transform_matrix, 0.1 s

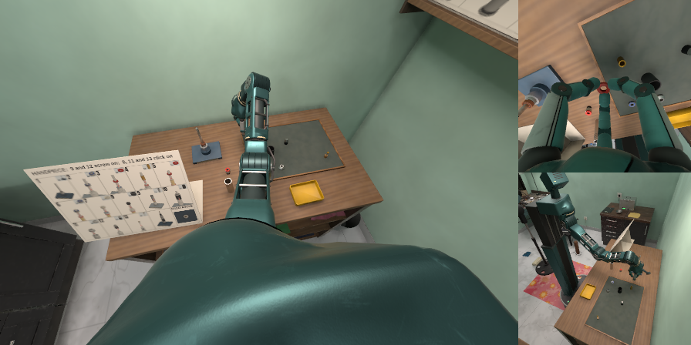R 640 -172 937, 0 0 -100, -86 -51 0, 15, tips 0 -17 153, 13 7 152, -14 8 153. Base. Camera 98 -25 1493, 48 -19 -86, -36 -93 0
matrix: 0.505 -0.863 -0.004 0.640 -0.863 -0.505 -0.002 -0.172 0.000 0.004 -1.000 0.937; gripper: 0.015; thumb: 0.000 -0.017 0.153; index: 0.013 0.007 0.152; middle: -0.014 0.008 0.153
base: 0.000 0.000 0.000

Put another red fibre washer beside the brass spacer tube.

matrix: 0.505 -0.863 -0.001 0.635 -0.863 -0.505 -0.005 -0.208 0.004 0.003 -1.000 0.910; gripper: 0.001; thumb: 0.000 -0.008 0.149; index: 0.005 0.003 0.148; middle: -0.003 0.000 0.147
